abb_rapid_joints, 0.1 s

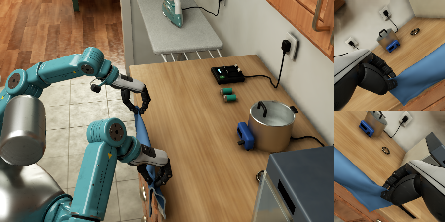R joints 75 139 6 114 120 -101 55, 330 -421 1062, 2 0 -100, 71 -70 1, 2, tips 16 39 124, 21 56 125, 5 56 125. L joints 158 -11 -81 53 -72 70 -149, 553 -195 1061, 2 -18 -98, -71 69 -14, 3, tips 16 -40 123, 21 -57 125, 4 -58 124. Torso joints 22. Camera -229 -841 1806, 66 45 -59, 56 -83 0
T_ROB_R: MoveAbsJ [74.7,139.0,6.0,113.7,120.4,-101.2,54.7], vmax, fine, tool0;
T_ROB_R: g_MoveTo 2.2;
T_ROB_R: Set_thumb [16.0,39.0,123.7];
T_ROB_R: Set_index [21.3,56.5,125.1];
T_ROB_R: Set_middle [4.6,55.9,124.9];
T_ROB_L: MoveAbsJ [158.5,-10.7,-81.3,52.5,-71.7,70.2,-149.4], vmax, fine, tool0;
T_ROB_L: g_MoveTo 2.6;
T_ROB_L: Set_thumb [16.0,-39.9,122.8];
T_ROB_L: Set_index [21.1,-57.1,125.2];
T_ROB_L: Set_middle [4.4,-57.8,124.2];
Set_torso [22.4];

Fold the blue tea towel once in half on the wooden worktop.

T_ROB_R: MoveAbsJ [74.5,138.3,5.2,113.9,119.4,-100.6,54.6], vmax, fine, tool0;
T_ROB_R: g_MoveTo 0.0;
T_ROB_R: Set_thumb [16.7,50.0,119.6];
T_ROB_R: Set_index [20.1,49.3,122.8];
T_ROB_R: Set_middle [3.9,53.5,123.7];
T_ROB_L: MoveAbsJ [157.9,-10.8,-81.7,53.0,-72.4,68.7,-149.0], vmax, fine, tool0;
T_ROB_L: g_MoveTo 0.0;
T_ROB_L: Set_thumb [16.3,-47.2,120.5];
T_ROB_L: Set_index [20.6,-49.7,122.7];
T_ROB_L: Set_middle [4.5,-56.0,123.3];
